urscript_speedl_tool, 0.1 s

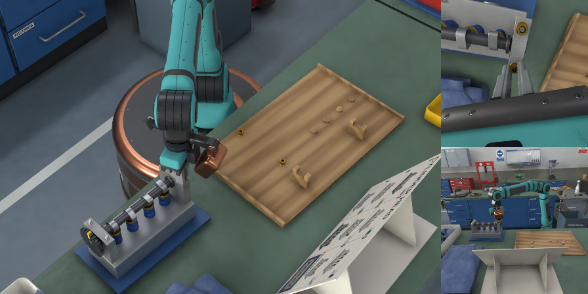R -122 1364 1061, 0 100 0, 37 0 93, 12. Camera 1533, -2 77 64, 100 2 0

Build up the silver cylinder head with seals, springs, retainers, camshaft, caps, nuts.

speedl(in_tool([-0.007, -0.006, 0.000, 0.00, 0.01, 2.11]), a=5)
rq_move(254)
